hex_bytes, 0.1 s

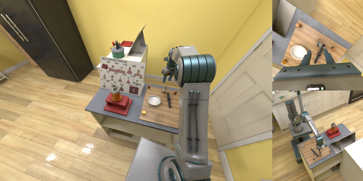R 253 498 567, 0 100 0, 93 0 37, 44. Camera 1465, 0 74 67, 100 0 0

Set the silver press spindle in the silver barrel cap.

7FC80F8668018057E49A2
